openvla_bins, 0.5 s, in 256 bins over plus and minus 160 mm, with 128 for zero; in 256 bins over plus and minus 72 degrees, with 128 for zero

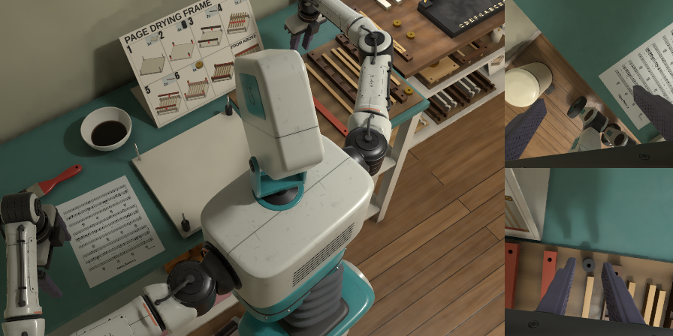R 150 -384 1873, -8 42 91, 83 -48 29, 39. L -437 219 1328, 2 54 84, -2 -84 55, 128. Base. Camera 1438, -2 -55 -84

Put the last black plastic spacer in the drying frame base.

129 144 152 128 128 128 77 128 128 128 128 128 128 255 128 128 128
